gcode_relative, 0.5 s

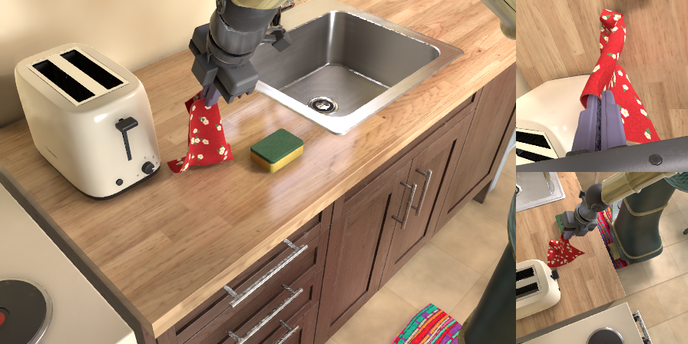R 200 -586 1115, -5 -47 -88, 8 88 -47, 2. Camera 650 -20 1585, -53 -53 -66, -71 70 1

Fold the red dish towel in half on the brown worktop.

G91 G1 X11.3 Y56.0 Z-58.8 A1.4 B0.0 C1.3 S0.0
